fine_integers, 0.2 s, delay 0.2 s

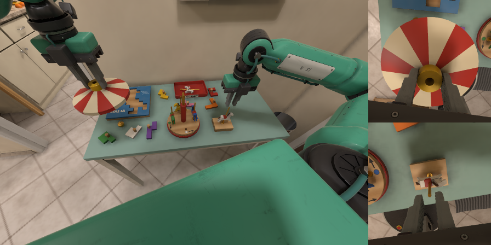R 391 -341 160, 0 0 -100, -27 -96 0, 18. L 500 102 297, 0 0 -100, -34 -94 0, 34. Camera 123 -28 517, 55 -22 -80, -37 -93 0
39089,-34126,15999,-31108,4315,-37,1777,50036,10151,29657,30922,-5455,42,3440

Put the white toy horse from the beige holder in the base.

39011,-34012,13952,-31112,4327,-69,1777,50040,10134,29700,30923,-5454,44,2450
